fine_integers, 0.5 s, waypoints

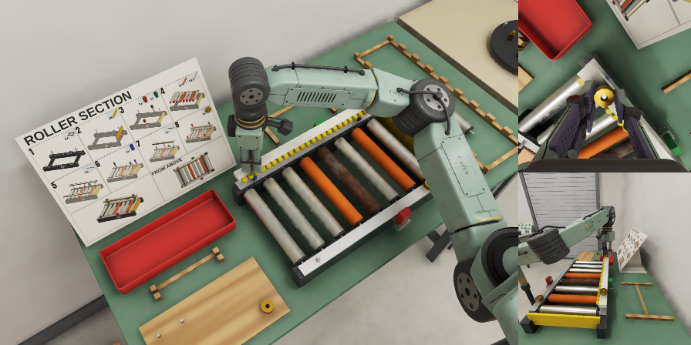R 730 197 993, 0 0 -100, 78 -63 0, 26. Base. Camera 236 486 1815, 46 -29 -84, -55 -84 -2
72965,19729,99266,-28356,-13508,-3,2556,0,0,0

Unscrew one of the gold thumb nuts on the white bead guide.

72852,19938,99295,-18343,-25505,4,1579,9,55,3
